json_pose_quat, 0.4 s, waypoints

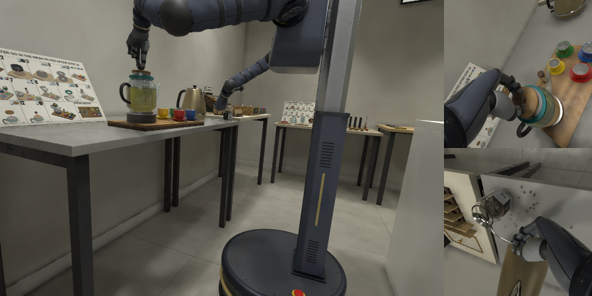R 537 -500 907, 78 -63 -7, -12 -4 -99, 0, tips 14 42 124, 24 54 125, 6 54 125, -10 43 56, -22 42 51. L 625 157 1051, 0 0 -100, -76 65 0, 20, tips 14 -29 124, 23 -64 125, 6 -65 125, -10 -43 56, -22 -41 51. Base. Camera -29 1023 931, 31 -93 -19, -94 -33 7
{"right": {"position": [0.537, -0.500, 0.907], "rotation": [0.260, -0.350, 0.641, -0.632], "gripper": 0.000, "thumb": [0.014, 0.042, 0.124], "index": [0.024, 0.054, 0.125], "middle": [0.006, 0.054, 0.125], "ring": [-0.010, 0.043, 0.056], "little": [-0.022, 0.042, 0.051]}, "left": {"position": [0.625, 0.157, 1.051], "rotation": [0.000, -0.420, 0.908, 0.001], "gripper": 0.020, "thumb": [0.014, -0.029, 0.124], "index": [0.023, -0.064, 0.125], "middle": [0.006, -0.065, 0.125], "ring": [-0.010, -0.043, 0.056], "little": [-0.022, -0.041, 0.051]}, "base": [0.000, 0.000, 0.000]}

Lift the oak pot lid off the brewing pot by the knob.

{"right": {"position": [0.551, -0.507, 0.907], "rotation": [0.202, -0.305, 0.675, -0.641], "thumb": [0.015, 0.059, 0.118], "index": [0.021, 0.046, 0.122], "middle": [0.005, 0.046, 0.121], "little": [-0.021, 0.042, 0.051]}, "left": {"gripper": 0.005, "thumb": [0.013, -0.048, 0.118], "index": [0.021, -0.056, 0.122], "middle": [0.006, -0.054, 0.120], "ring": [-0.010, -0.043, 0.055], "little": [-0.021, -0.041, 0.051]}}
